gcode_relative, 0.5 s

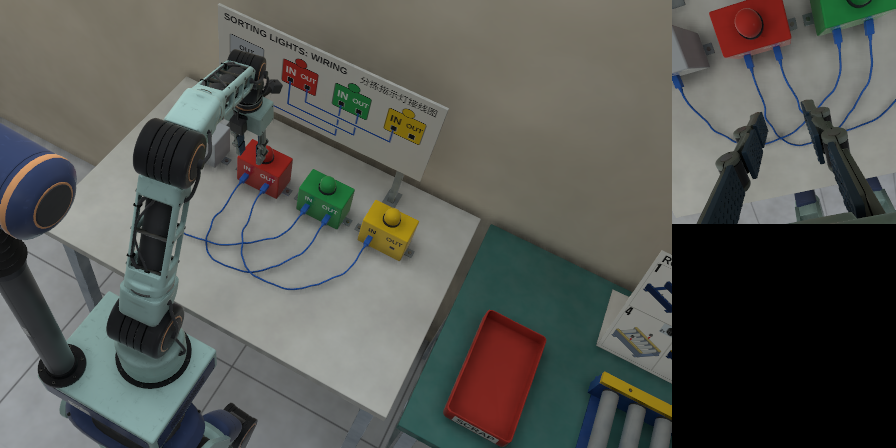R 526 76 277, 10 0 -99, 0 -100 0, 41. Base. Camera -347 -420 1468, 55 16 -82, 45 -88 13

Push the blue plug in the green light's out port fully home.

G91 G1 X2.7 Y-9.0 Z-8.9 A0.0 B0.0 C0.0 S30.0
